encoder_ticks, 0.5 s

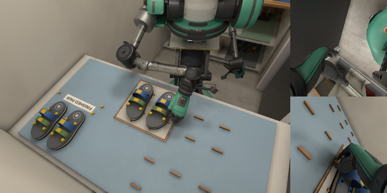R joints 75 24 -74 101 29 -104 66, 536 -65 875, -4 -28 -96, 99 -14 0, 1, tips 14 35 125, 16 59 125, 7 43 69, -10 40 60, -21 40 55. L joints -51 -2 4 134 -19 -101 43, 11 275 653, -77 -19 -61, -25 -78 57, 96, tips 15 12 123, 21 -106 124, 4 -106 125, -13 -107 122, -28 -104 102. Torso joints 212. Base. Camera 925 -57 1596, -55 -19 -81, -18 98 -10
2905,2319,1210,3202,2375,861,2800,1,14,35,125,16,59,125,7,43,69,-10,40,60,-21,40,55,1472,2022,2098,3578,1837,897,2532,96,15,12,123,21,-106,124,4,-106,125,-13,-107,122,-28,-104,102,212,0,0,2048

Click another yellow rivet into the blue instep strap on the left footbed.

2909,2317,1214,3204,2378,853,2797,0,15,39,124,16,55,124,7,45,66,-10,42,59,-21,41,53,1472,2022,2098,3578,1837,897,2533,96,15,12,123,21,-106,124,4,-106,125,-13,-107,122,-28,-104,102,212,0,0,2048
